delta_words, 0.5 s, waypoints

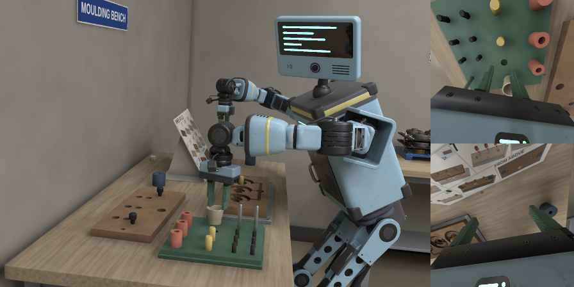R 60 348 2102, 1 100 0, 25 0 97, 110. L 32 428 1262, 0 100 0, -87 -1 49, 36. Base. Camera 519, 1 19 98, 100 -6 0

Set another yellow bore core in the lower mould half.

R right 0 L left 11 down 28 near 53 ccw 2
